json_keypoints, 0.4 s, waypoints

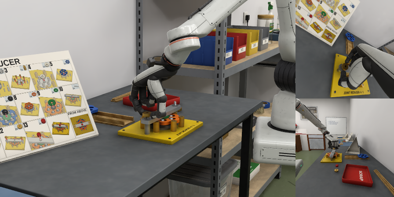R 517 227 70, 0 0 -100, 81 -59 0, 21, tips 24 37 155, 24 96 156, 9 62 105, -14 57 94, -30 55 85. Base. Camera 159 1693 501, 23 -94 -24, -97 -24 0
{"arm": {"points": [517.2, 227.3, 190.0, 500.5, 239.1, 70.0, 533.4, 215.3, 70.0], "thumb": [23.7, 37.3, 154.7], "index": [23.9, 96.3, 156.2], "middle": [8.9, 62.2, 105.4], "ring": [-14.0, 57.2, 94.3], "little": [-30.0, 55.5, 84.7]}, "base": [0.0, 0.0, 0.000]}

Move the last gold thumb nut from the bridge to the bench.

{"arm": {"points": [517.5, 226.9, 190.1, 504.4, 236.3, 70.2, 529.6, 218.1, 70.0], "thumb": [24.7, 42.3, 154.7], "index": [24.7, 87.6, 156.4], "middle": [8.2, 62.2, 105.7], "ring": [-14.1, 57.2, 94.4], "little": [-29.5, 55.4, 84.4]}, "base": [0.4, -0.5, 0.000]}
